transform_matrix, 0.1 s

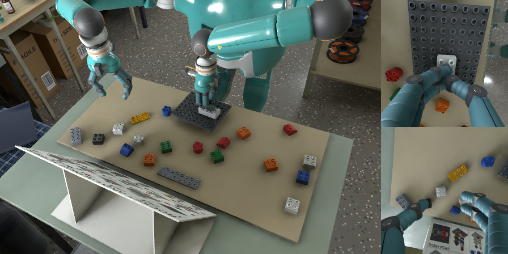R 508 -234 159, 0 0 -100, -27 96 0, 54, tips 0 -36 146, 12 35 146, -12 35 146. L 401 30 78, 0 0 -100, -99 17 0, 0, tips 0 -3 142, 12 4 144, -12 4 143. Base. Camera 1056 305 784, -59 -31 -75, -38 92 -8
right matrix: -0.963 -0.271 -0.001 0.508 -0.271 0.963 -0.002 -0.234 0.001 -0.002 -1.000 0.159; gripper: 0.054; thumb: 0.000 -0.036 0.146; index: 0.012 0.035 0.146; middle: -0.012 0.035 0.146
left matrix: -0.172 -0.985 0.000 0.401 -0.985 0.172 -0.001 0.030 0.001 0.000 -1.000 0.078; gripper: 0.000; thumb: 0.000 -0.003 0.142; index: 0.012 0.004 0.144; middle: -0.012 0.004 0.143
base: 0.000 0.000 0.000

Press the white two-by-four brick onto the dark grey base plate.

right matrix: -0.963 -0.271 -0.002 0.509 -0.271 0.963 -0.002 -0.234 0.002 -0.002 -1.000 0.158
left matrix: -0.315 -0.949 0.000 0.400 -0.949 0.315 -0.001 0.041 0.001 0.000 -1.000 0.087; thumb: 0.000 0.014 0.146; index: 0.012 -0.012 0.147; middle: -0.012 -0.012 0.146
